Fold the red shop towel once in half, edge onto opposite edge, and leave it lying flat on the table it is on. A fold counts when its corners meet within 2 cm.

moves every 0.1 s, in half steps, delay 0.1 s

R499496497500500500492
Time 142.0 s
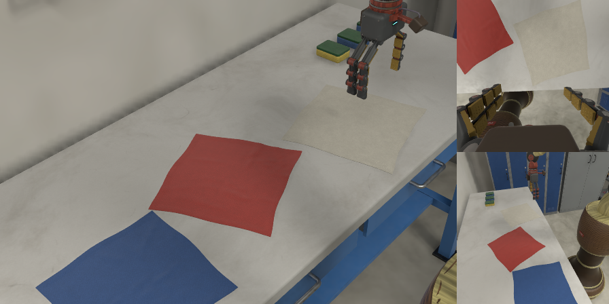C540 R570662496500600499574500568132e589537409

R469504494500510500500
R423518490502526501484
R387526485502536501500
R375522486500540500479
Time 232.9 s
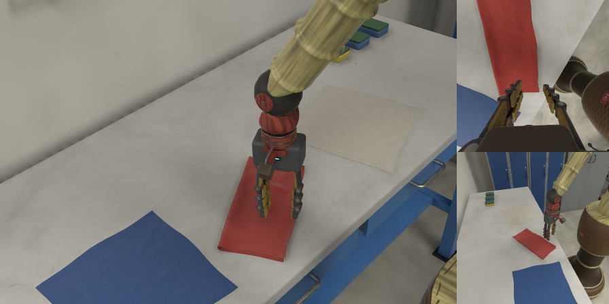C540 R509690437500600500595500468058e560541392

R468442569500494500522
R467440576503494499500
R468442578503494499514
R468444578500494500500
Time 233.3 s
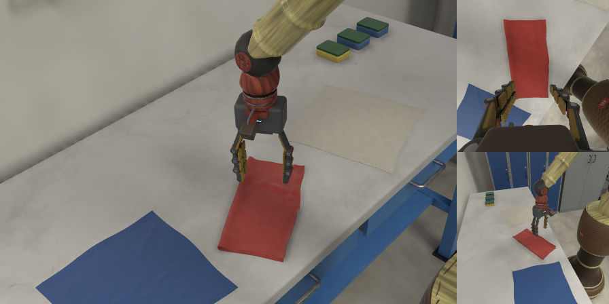C540 R502680450500600500596500472081e560541395

R475456562
R490476531
R502494505
hold
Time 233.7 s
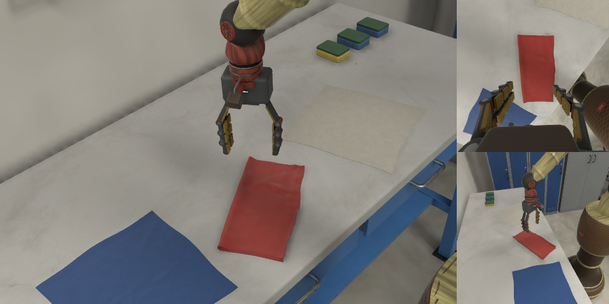C540 R498673461500600499596499474090e558543399

hold
hold
hold
hold
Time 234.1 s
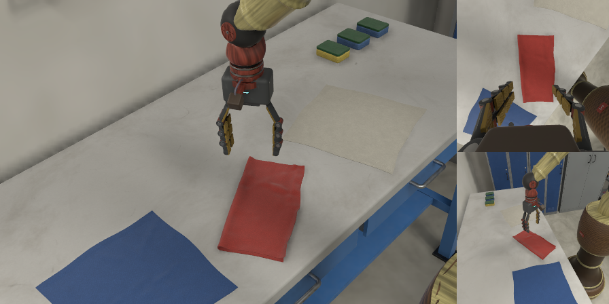C540 R498673460500600500596500474090e558543399

hold
hold
hold
hold
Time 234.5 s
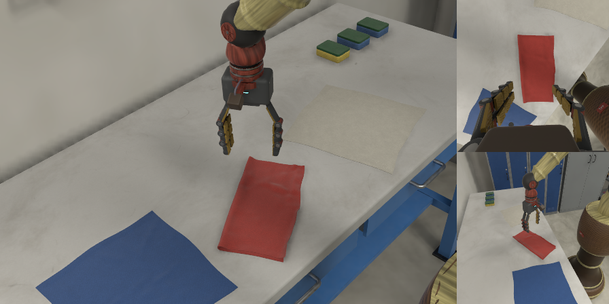C540 R498673460500600500596500474090e558543399

hold
hold
hold
hold
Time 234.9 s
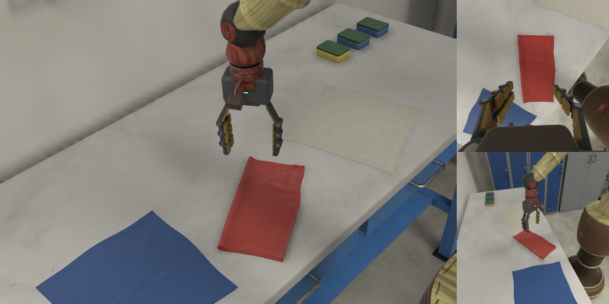C540 R498673460500600500596500474090e558543399

done
